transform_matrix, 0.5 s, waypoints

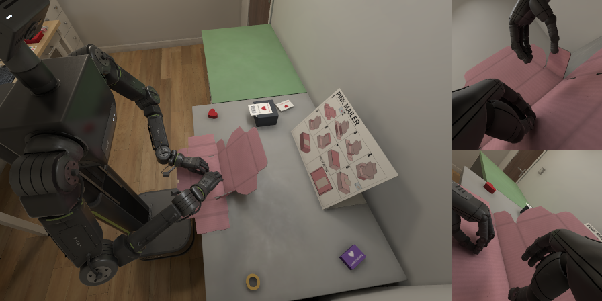R 417 -105 82, 23 22 -95, 57 76 32, 40, tips 12 13 105, 18 66 105, 3 66 106, -11 66 102, -23 68 92. L 385 -19 9, 54 -28 -79, -78 19 -60, 0, tips 13 -41 100, 17 -48 105, 3 -49 104, -11 -48 102, -23 -45 92. Base. Camera 443 -480 867, 6 56 -83, 99 -14 -3
right matrix: -0.790 0.569 0.228 0.417 0.611 0.760 0.223 -0.105 -0.047 0.316 -0.948 0.082; gripper: 0.040; thumb: 0.012 0.013 0.105; index: 0.018 0.066 0.105; middle: 0.003 0.066 0.106; ring: -0.011 0.066 0.102; little: -0.023 0.068 0.092
left matrix: -0.319 -0.777 0.543 0.385 -0.942 0.193 -0.276 -0.019 0.109 -0.599 -0.793 0.009; gripper: 0.000; thumb: 0.013 -0.041 0.100; index: 0.017 -0.048 0.105; middle: 0.003 -0.049 0.104; ring: -0.011 -0.048 0.102; little: -0.023 -0.045 0.092
base: 0.000 0.000 0.000

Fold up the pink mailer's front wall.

right matrix: -0.955 0.294 0.041 0.402 0.297 0.950 0.095 -0.080 -0.011 0.103 -0.995 0.060; gripper: 0.053; thumb: 0.013 0.005 0.105; index: 0.018 0.074 0.105; middle: 0.003 0.073 0.106; ring: -0.011 0.074 0.102; little: -0.023 0.075 0.091
left matrix: -0.318 -0.786 0.531 0.385 -0.941 0.195 -0.275 -0.019 0.113 -0.587 -0.802 0.001; thumb: 0.013 -0.035 0.102; index: 0.017 -0.045 0.103; middle: 0.004 -0.046 0.104; ring: -0.011 -0.046 0.102
